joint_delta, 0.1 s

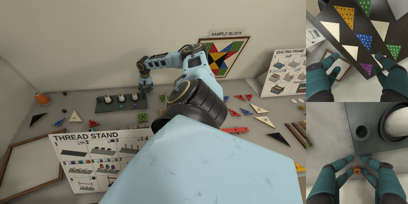R joints 34 80 -61 74 86 -61 -30, 393 -576 16, 2 -4 -100, 92 39 1, 14, tips 18 -14 131, 19 16 131, -19 16 132, -19 -16 132. L joints 120 69 -107 109 -76 98 121, 434 316 313, 0 0 -100, 13 99 0, 80, tips 18 48 131, 19 -48 131, -19 -49 131, -19 48 131. Torso joints 742. Base. Head -64 52. Camera 86 -67 634, 27 -55 -79, -90 -44 0

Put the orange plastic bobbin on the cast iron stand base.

R500498499498497499500491t500505501i500494500m500501500r500500499 L500499500499500500500501t500500500i500500500m500500500r500500500 B500500500
